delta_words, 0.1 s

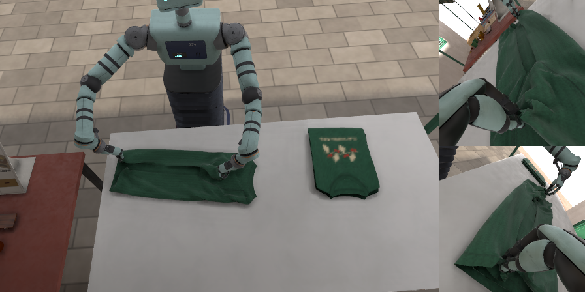R -521 1241 656, 1 100 1, 99 -1 -15, 0, tips 12 35 106, 17 44 106, 2 40 106. L -16 1219 552, 0 100 0, 96 0 30, 0, tips 11 -31 106, 18 -42 106, 2 -40 105. Base. Camera 1284, -3 87 50, 100 4 0

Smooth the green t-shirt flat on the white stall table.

R down 5 near 3 tipaway 0t503527488i499482492m503491495 L right 3 down 5 near 3 ccw 1t504473489i498518492m502506496 B500500500
